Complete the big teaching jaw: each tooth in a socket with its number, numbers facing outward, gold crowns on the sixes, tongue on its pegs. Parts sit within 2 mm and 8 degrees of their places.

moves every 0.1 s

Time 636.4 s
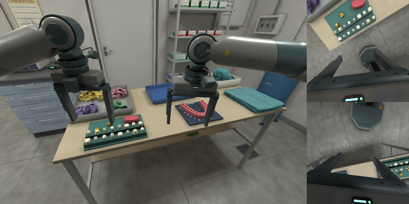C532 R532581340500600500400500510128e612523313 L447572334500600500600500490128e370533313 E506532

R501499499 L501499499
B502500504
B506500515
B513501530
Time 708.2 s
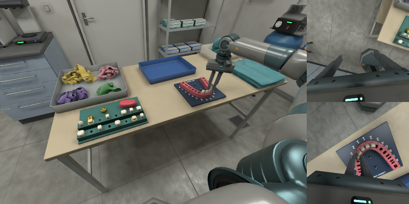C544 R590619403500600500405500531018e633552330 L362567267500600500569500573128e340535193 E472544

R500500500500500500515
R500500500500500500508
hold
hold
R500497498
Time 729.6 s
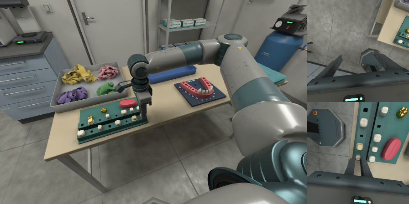C544 R488620350500600500464500593019e571546366 L362567267500600500569500573128e340535193 E472544

R501467499500497500500e501480498
R502456499500495500500
R512452505500492500500
R525456512500489500500
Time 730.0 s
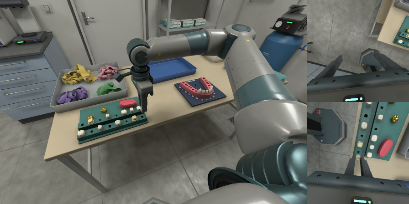C544 R490606351500600500458500591019e573538365 L362567267500600500569500573128e341535193 E472544

R542469521500486500500
R554481528500483500500
R561491531500482500500e558507481
R563496533500482499500e559507478
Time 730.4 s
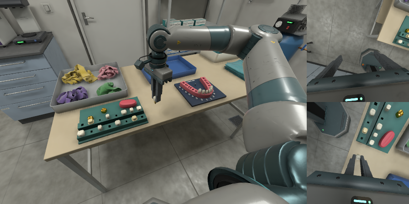C544 R504600358500600500444500583019e589538360 L362567267500600500569500573128e340535193 E472544

R563499535500482499500
R563499536500482499500
R565499536500482499500
R566499535501482500500
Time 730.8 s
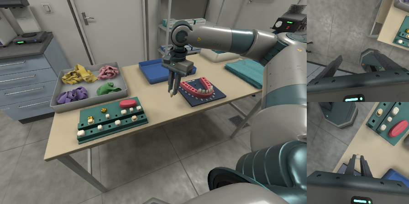C544 R527600372500600499426500567019e607541351 L362567267500600500569500573128e340535193 E472544

R566498536501482500500
R564497536501482499500
R563498536501481499500e528506478
R563500536501481499500e525505479
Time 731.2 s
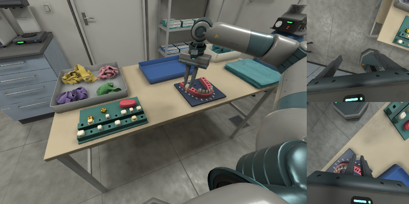C544 R548600384500600500413500550019e620545342 L362567267500600500569500573128e340535193 E472544

R564501537501482499500e522505481
R565500537501482499500e517504484
R564500536501482499500
R563501535501482499500
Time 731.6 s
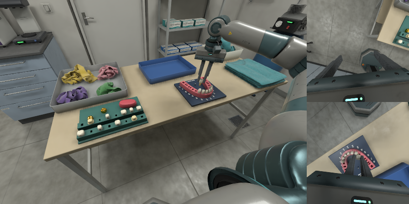C544 R567600395500600500406500533019e627546336 L362567267500600500569500573128e340535193 E472544

R562503533501482499500
R559507530501483499500
R547513524501486499500
R532517518501489499500
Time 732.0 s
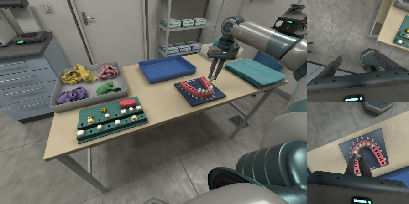C544 R588602406499600500401499513019e630548333 L362567267500600500569500573128e340535193 E472544

R517517510
R506515504
R501511501
R499509500
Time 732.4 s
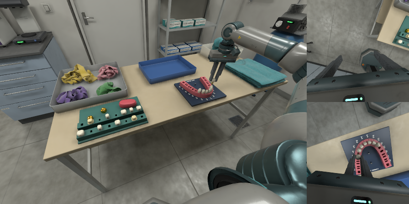C544 R591608408500600500400500509019e631549333 L362567267500600499569500573128e340535193 E472544

R499507499
R499506499
R500504499
R500503500
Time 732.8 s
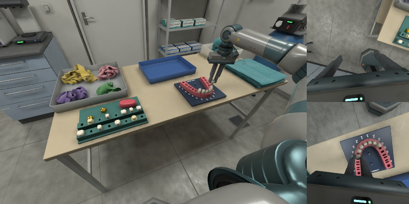C544 R590610408500600500400500509019e631550333 L362567267500600499569500573128e340535193 E472544

hold
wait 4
R500499498
R499499498
R499498498
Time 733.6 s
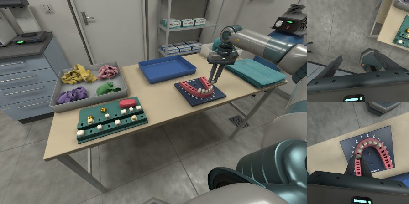C544 R590610408500600500400500509019e631550333 L362567267500600499569500573128e340535193 E472544

hold
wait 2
R500499499
R500501500
R500503500
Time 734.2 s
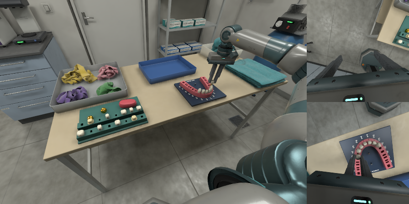C544 R590611408500600500400500509019e630550333 L362567267500600499569500573128e340535193 E472544

R500505500
R500505500
R500506499
R500506499
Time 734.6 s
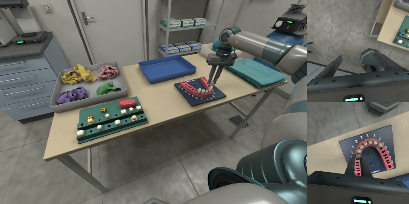C544 R590613408500600500400500509019e630551333 L362567267500600499569500573128e340535193 E472544

R500506499
R500506499
R500506499
R500506498
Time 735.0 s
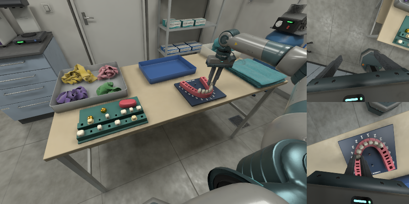C544 R590615408500600501400500509019e630551333 L362567267500600499569500573128e340535193 E472544

R500507498
R499507498
R499508497499500501500
R499507497
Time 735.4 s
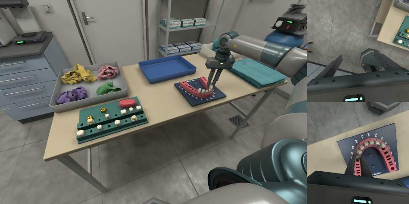C544 R590618408500600501400500509019e631552332 L362567267500600499569500573128e340535193 E472544

hold
hold
hold
R499500497
hold
hold
R500499499500500500500
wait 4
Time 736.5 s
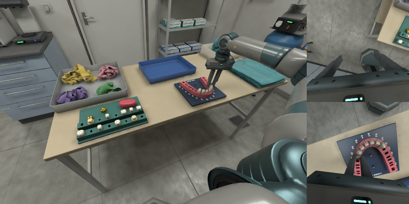C544 R590619409500600501400500509019e631552333 L362567267500600499569500573128e340535193 E472544

hold
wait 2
R500499499500500500515
R500499499500500500508
R500498499
